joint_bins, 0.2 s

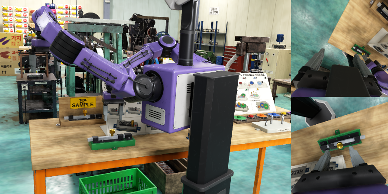R joints 120 -12 70 92 -36 -78 139, 332 155 139, 0 0 -100, 43 90 0, 60. L joints 162 59 36 89 -13 -130 64, 460 418 368, 0 0 -100, 0 -100 0, 94. Torso joints 771. Base. Camera -738 961 559, 71 -67 -23, -68 -73 5

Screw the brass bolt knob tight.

128 132 137 125 134 112 105 161 128 128 128 128 128 128 128 255 128 128 128 128
